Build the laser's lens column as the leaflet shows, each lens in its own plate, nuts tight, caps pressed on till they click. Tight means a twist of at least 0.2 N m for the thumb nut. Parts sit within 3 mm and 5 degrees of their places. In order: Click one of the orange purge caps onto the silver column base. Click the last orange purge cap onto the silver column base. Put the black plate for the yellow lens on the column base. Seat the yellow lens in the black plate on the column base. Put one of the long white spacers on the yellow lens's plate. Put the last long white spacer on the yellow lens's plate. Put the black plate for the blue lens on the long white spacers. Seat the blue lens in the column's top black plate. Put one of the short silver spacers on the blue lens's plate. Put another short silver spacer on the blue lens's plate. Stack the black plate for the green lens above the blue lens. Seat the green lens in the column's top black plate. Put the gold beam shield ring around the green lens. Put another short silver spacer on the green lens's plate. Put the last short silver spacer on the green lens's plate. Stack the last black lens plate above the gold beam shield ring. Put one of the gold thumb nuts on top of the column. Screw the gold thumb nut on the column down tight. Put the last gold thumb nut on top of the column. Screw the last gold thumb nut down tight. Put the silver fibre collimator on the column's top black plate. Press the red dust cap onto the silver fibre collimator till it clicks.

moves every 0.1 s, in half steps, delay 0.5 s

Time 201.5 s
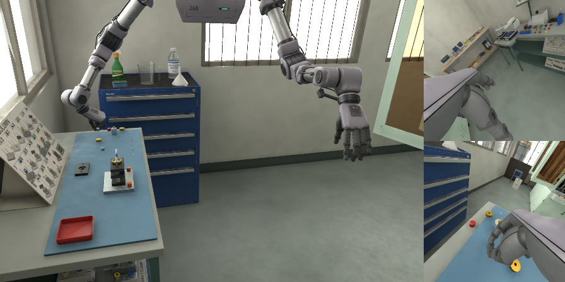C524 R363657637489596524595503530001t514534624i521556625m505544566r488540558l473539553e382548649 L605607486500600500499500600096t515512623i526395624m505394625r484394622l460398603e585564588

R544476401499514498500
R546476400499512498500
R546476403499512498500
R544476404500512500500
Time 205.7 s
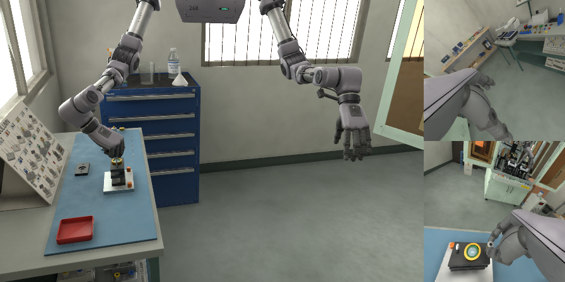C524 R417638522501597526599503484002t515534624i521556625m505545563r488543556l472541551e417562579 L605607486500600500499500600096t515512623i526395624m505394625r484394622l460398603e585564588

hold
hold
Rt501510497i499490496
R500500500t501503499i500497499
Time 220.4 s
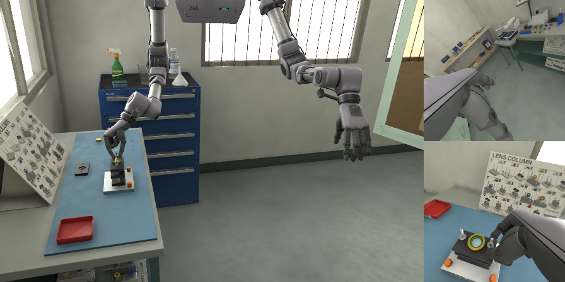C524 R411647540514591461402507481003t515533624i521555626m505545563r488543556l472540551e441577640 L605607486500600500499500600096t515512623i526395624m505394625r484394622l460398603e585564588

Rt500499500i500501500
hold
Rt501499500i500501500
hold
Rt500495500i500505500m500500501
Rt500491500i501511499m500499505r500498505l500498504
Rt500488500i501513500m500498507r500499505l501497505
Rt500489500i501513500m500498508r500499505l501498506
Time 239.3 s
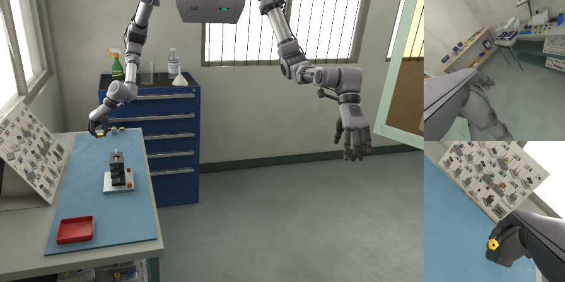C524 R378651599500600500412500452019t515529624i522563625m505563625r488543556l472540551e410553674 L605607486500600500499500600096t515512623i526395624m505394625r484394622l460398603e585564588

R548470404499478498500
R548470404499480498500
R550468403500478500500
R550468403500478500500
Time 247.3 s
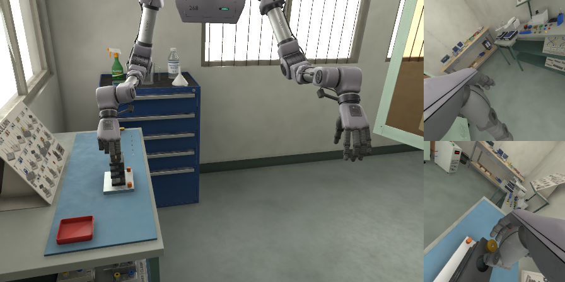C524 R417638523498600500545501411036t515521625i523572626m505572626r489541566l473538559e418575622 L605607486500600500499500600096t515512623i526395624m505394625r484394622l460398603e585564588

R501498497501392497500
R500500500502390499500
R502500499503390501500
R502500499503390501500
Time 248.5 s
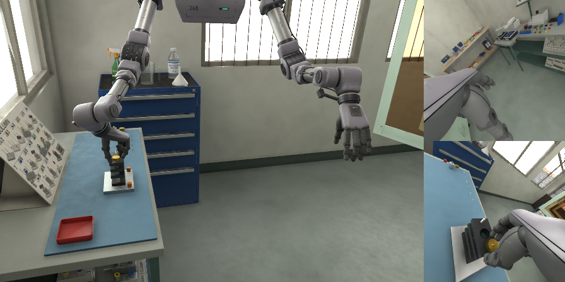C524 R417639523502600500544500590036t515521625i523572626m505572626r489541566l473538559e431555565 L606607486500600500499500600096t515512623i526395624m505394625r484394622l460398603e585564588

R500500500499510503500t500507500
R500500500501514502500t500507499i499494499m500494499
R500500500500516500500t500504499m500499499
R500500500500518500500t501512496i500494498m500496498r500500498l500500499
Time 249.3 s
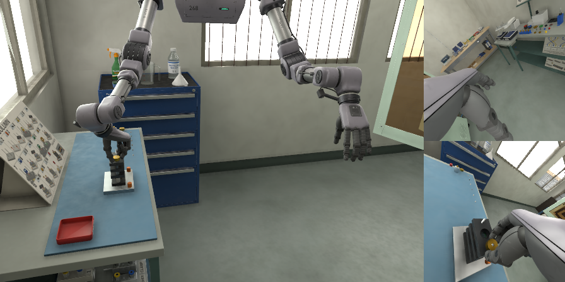C524 R417639523499600500550500587023t515528625i522565626m505565625r489541566l473538559e431556566 L605607486500600500499500600096t515512623i526395624m505394625r484394622l460398603e585564588

R501500502499604498500i499485495m500491496l500500498
R501500502499606498500t505525491i499486496m500492497r500500497l500500498
R501500502499608498500t505524492i499487496m500493498l500501498
R503500501499608498500t505522493m500494498r500501497l500501498
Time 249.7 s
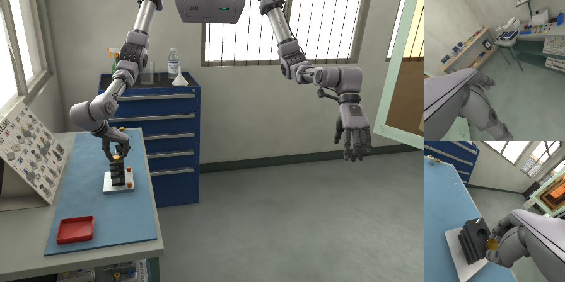C524 R417639523499600501579501561019t514530624i522564625m505563624r489541563l473538556e425560573 L605607486500600500499500600096t515512623i526395624m505394625r484394622l460398603e585564588

R503500501497604499500t505520493i499488496r500501497l500501498
R503500501497606499500t505518494i499490497m500496498l500501498
R503500501497608499500t504517495i499491497m500497499r500501498
R503502501497606499500t504516495
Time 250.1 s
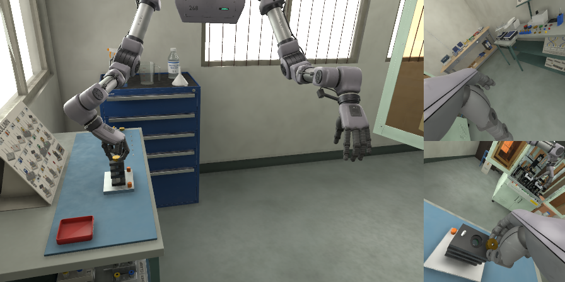C524 R416639523499600502598502479019t514530624i522564625m505562624r488541559l473538554e414569595 L605607486500600500499500600096t515512623i526395624m505394625r484394622l460398603e585564588

R503502501497608499500r500501499l500501499
R502500499498608501500t504517495i499490497m500496499
R503500498498604501500t503518495i499489497
R503500498499606503500t503519494i499488497m500495498
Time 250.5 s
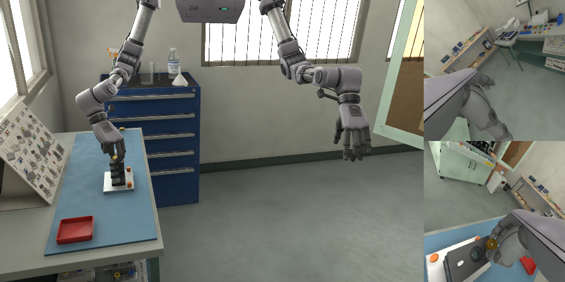C524 R416639523500600502564502423019t515529624i522564625m505562624r488542556l472539552e414573616 L605607486500600500499500600096t515512623i526395624m505394625r484394622l460398603e585564588

R503500498499606503500i499489497
R502502496499608503500
R502502496499608503500t504518495m500496499
R501500497500606504500
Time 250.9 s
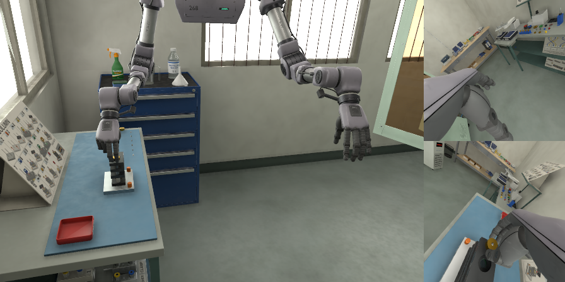C524 R416639523502600501492501400019t515529624i522564625m505562624r488543555l472540551e429577625 L605607486500600500499500600096t515512623i526395624m505394625r484394622l460398603e585564588

R501500497502606503500
R501500497501606502500t504517495i499491497m500497499
R501500497501604502500
R501500497501604502500t504516496
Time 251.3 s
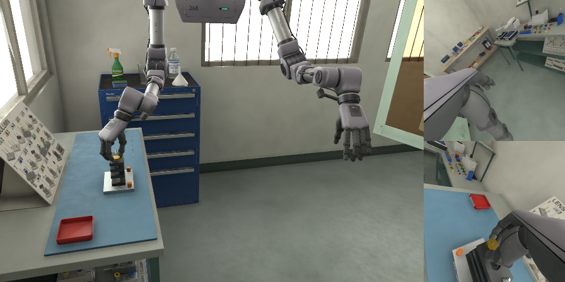C524 R416639523502600499419501442019t514529624i522564625m505562624r488543555l472540551e445578619 L605607486500600500499500600096t515512623i526395624m505394625r484394622l460398603e585564588

R500500496501606502500i499492498m500498499
R498500497503608501500i499491498m500497499
R499500498503606501500t505517495
R497500499503606501500
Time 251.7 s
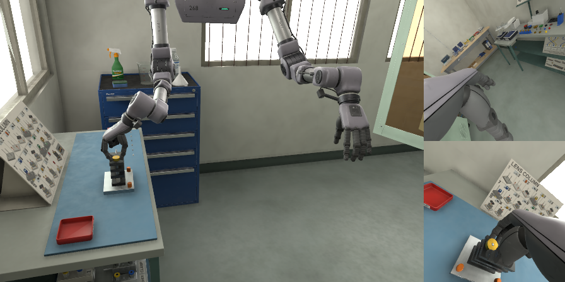C524 R416639523501600499400501506019t514529624i522564625m505562624r488543555l472540551e451575602 L606607486500600500499500600096t515512623i526395624m505394625r484394622l460398603e585564588

R498500501502598499500
R497498499502564499500t504514496
R497500502502526499500
hold
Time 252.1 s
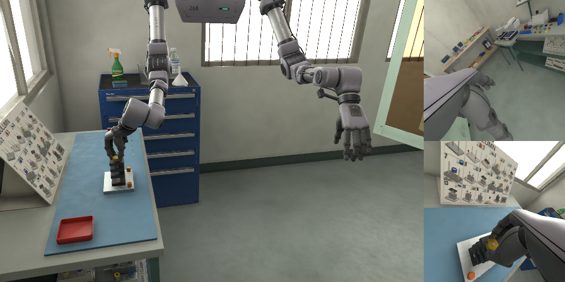C524 R417639523500600498433501574020t514529624i522564625m505563624r488543555l472540551e448568581 L606607486500600500499500600096t515512623i526395624m505394625r484394622l460398603e585564588

Rt503514496i499491497
R497500499502498499500t502510497i499493498m500498499
R497500499500488500500t501504499i500498499m500499499
R496500500500472500500t500499500i500501500m500501500
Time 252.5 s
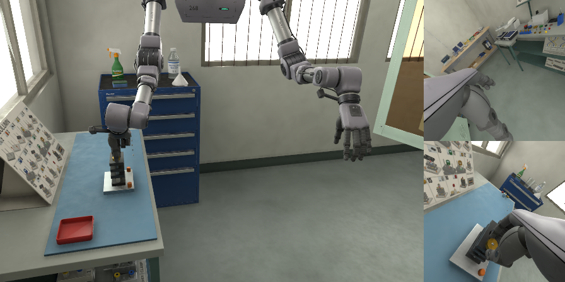C524 R417639523499600499474501596020t515529624i522565626m505563624r488543555l472540551e443561571 L606607486500600500499500600096t515512623i526395624m505394625r484394622l460398603e585564588

R496500500500440500500
R497498499500412500500i500501500m500501500
R503500501498396501500t500499500i500501500m500501500
R503500501498390501500t500497500i500503500m500503500
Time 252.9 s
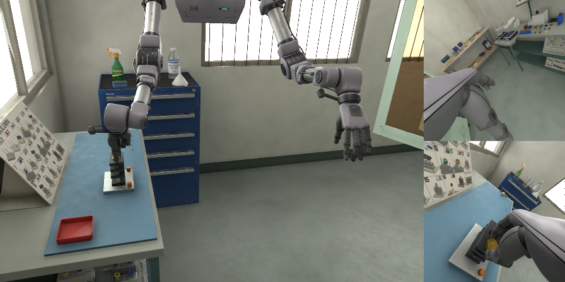C524 R417639523500600499468501595021t515528624i522565625m505563624r488543555l472540551e443561571 L606607486500600500499500600096t515512623i526395624m505394625r484394622l460398603e585564588

R500498500498392501500t500494500i501507500m500507500r500499503l500499502
R500498500498392501500t500495500m500506501r500499505l501498505
R500498500498392501500t500497500i500504500r500499505l501497505
R500498500498392501500r500499506l500498506
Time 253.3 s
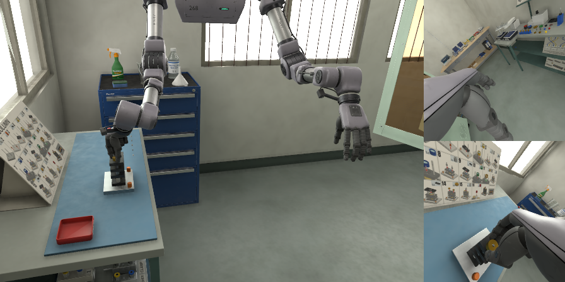C524 R416639523501600499418501557024t515526624i522566625m505565624r488543555l472540551e448569584 L605607486500600500499500600096t515512623i526395624m505394625r484394622l460398603e585564588

R500496500498392501500r500499505
R500498500498392501500r500499505l500500503
R500498500497390499500
R500498500497392499500
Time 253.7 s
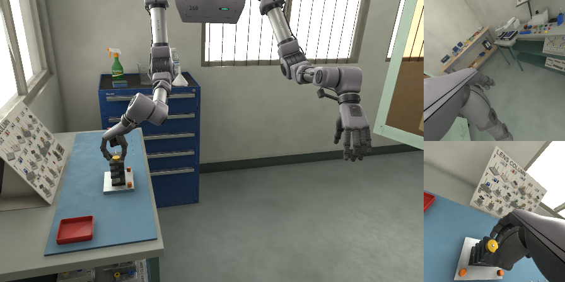C524 R416639523501600500401501483036t515521624i523572625m505571625r488541560l473538556e450576605 L605607486500600500499500600096t515512623i526395624m505394625r484394622l460398603e585564588

R500498500497390499500
R500498500499392498500
R501498497498392497500
R502498499500392496500
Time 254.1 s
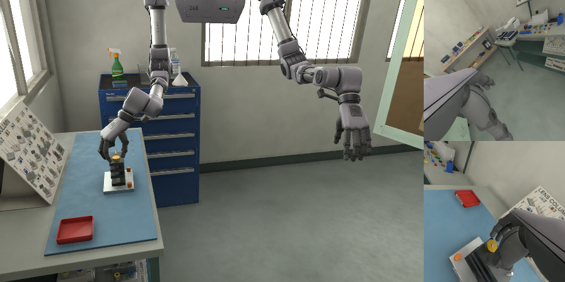C524 R416638523500600501434501425036t515521624i523572625m505571625r489540566l473537559e444578621 L605607486500600500499500600096t515512623i526395624m505394625r484394622l460398603e585564588

R502498499501390497500
R502498499501392497500
R500498500501390497500
R500500500500392496500
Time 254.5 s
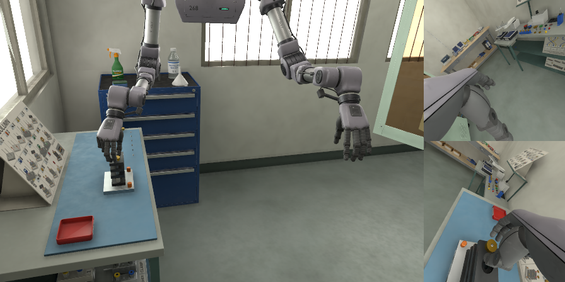C524 R417638523499600501506501400036t515521624i523572625m505571625r489540566l473537559e427577625 L605607486500600500499500600096t515512623i526395624m505394625r484394622l460398603e585564588

R499500498501392497500
R500500500501392497500
R502498499503390498500
R502500499503392498500
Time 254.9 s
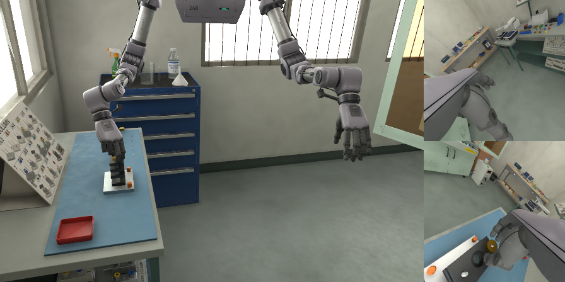C524 R417639523498600501575502434036t515521624i523572625m505571625r489540566l473537559e412573614 L605607486500600500499500600096t515512623i526395624m505394625r484394622l460398603e585564588

R503500498502392499500
R503500501503392501500
R503500501503392501500
R502498499503398501500
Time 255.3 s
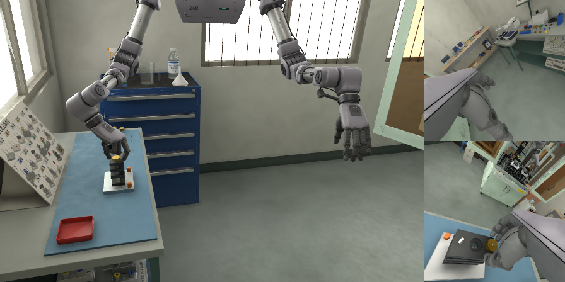C524 R416639523499600500599501517036t515521624i523572625m505571625r489540566l473537559e415568591 L605607486500600500499500600096t515512623i526395624m505394625r484394622l460398603e585564588

R503498501503434501500
R503498501
hold
hold
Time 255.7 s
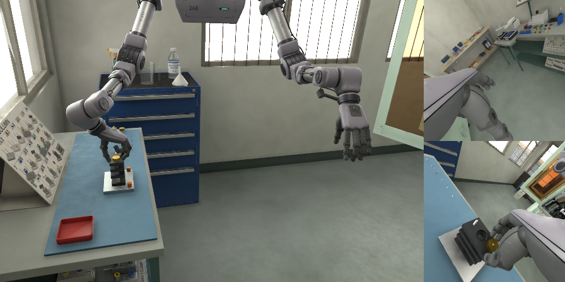C524 R416640523500600499559500581036t515521624i523572625m505571625r489540566l473537559e427559570 L605607486500600500499500600096t515512623i526395624m505394625r484394622l460398603e585564588

hold
hold
R500500500500506500500t500504500i500496500m500496500
R500500500500510500500t500505500i500495500m500495500
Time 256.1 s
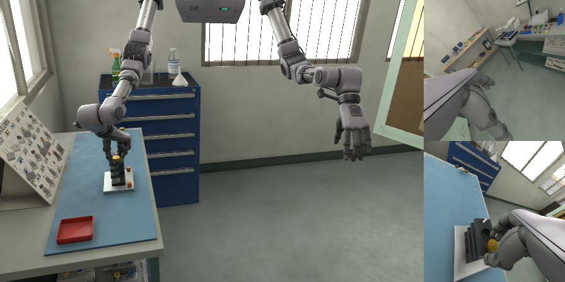C524 R416639523500600500542500591036t515521624i523572625m505571625r489540566l473537559e432555565 L605607486500600500499500600096t515512623i526395624m505394625r484394622l460398603e585564588

R498500501500514500500t500505500i499495500m500495500
R500500500498514501500t500505500i499495500m500495500
R500500500500516500500t500504500i500495500m500496500
R498500501500526500500t500502500i500498500m500499500
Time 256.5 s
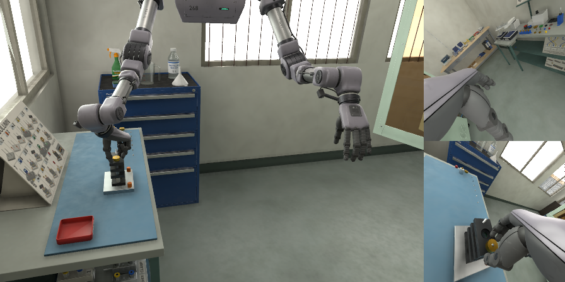C524 R417639523500600500543500590035t515522624i523572625m505571625r489540566l473537559e432555565 L605607486500600500499500600096t515512623i526395624m505394625r484394622l460398603e585564588

R500500500500556500500t501509498i500496499m500497499r500500499
R501502502500586500500t502518495i499491497m500493497r500500497l500500498
R498502501500604500500t502523492i499489496m500490495
R499500503499604498500t503521493m500492496r500500497l500500497
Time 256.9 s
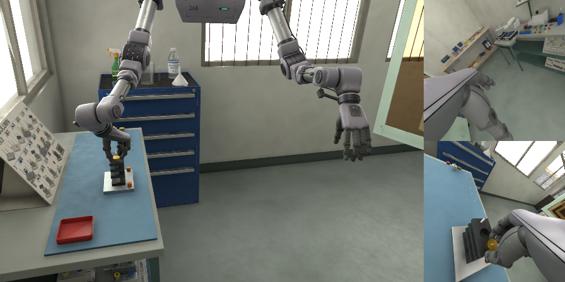C524 R417639523499600500552500585023t515527625i522565626m505564625r489540566l473537559e430557567 L605607486500600500499500600096t515512623i526395624m505394625r484394622l460398603e585564588

R499500503499604498500i499488497m500492497r500500497
R501500502499608498500t505519494l500500498
R501500502499608498500i499489497r500500497l500500498
R501500502499606498500t504517495m500493498r500501497l500500498
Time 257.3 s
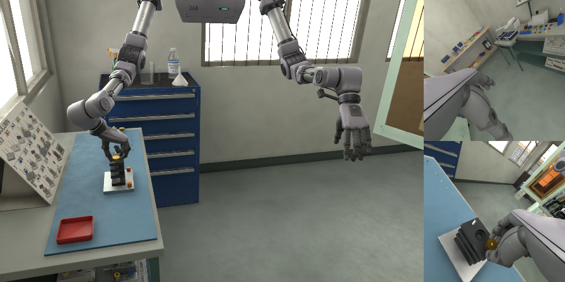C524 R417640523498600500589501545019t514529624i522564625m505562624r489540564l473537558e422563578 L605607486500600500499500600096t515512623i526395624m505394625r484394622l460398603e585564588

R501502502499606498500t504515496i499492498m500495499l500501498
R503502501497606499500t504513497m500496499r500501497l500501498
R504502502497608499500t503512497i499493498m500497499r500501498l500501498
R504502502498608501500t503510497i499494498m500498499r500501498l500501498
